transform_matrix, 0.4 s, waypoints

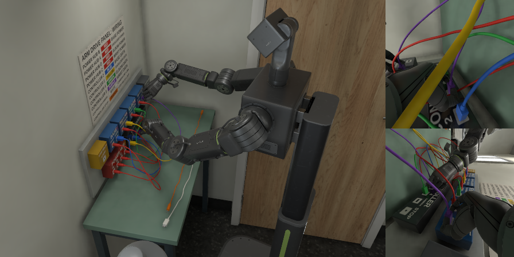R 718 -165 1047, 72 22 -65, -29 96 0, 6, tips 17 26 91, 15 51 92, 5 38 53, -9 36 47, -18 35 43. L 685 -49 928, 74 15 -65, -19 98 2, 5, tips 19 -26 90, 15 -51 92, 6 -38 52, -9 -36 47, -19 -35 43. Base. Camera -176 1048 1975, 37 -71 -60, -89 -46 0
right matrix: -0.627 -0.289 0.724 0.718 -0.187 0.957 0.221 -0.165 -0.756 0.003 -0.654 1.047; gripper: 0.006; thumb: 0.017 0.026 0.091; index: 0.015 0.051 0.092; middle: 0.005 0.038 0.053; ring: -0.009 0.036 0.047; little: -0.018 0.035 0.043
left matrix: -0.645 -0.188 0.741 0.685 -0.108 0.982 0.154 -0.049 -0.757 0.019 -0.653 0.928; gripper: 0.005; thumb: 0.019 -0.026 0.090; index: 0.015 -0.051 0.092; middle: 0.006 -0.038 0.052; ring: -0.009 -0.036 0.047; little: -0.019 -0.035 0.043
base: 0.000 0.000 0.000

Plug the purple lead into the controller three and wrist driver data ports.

right matrix: -0.629 -0.287 0.722 0.723 -0.184 0.958 0.220 -0.163 -0.755 0.005 -0.656 1.046; gripper: 0.000; thumb: 0.018 0.049 0.077; index: 0.020 0.029 0.076
left matrix: -0.639 -0.245 0.729 0.690 -0.152 0.969 0.193 -0.045 -0.754 0.013 -0.657 0.926; gripper: 0.000; thumb: 0.018 -0.050 0.075; index: 0.020 -0.030 0.076; middle: 0.006 -0.037 0.053; little: -0.018 -0.034 0.043
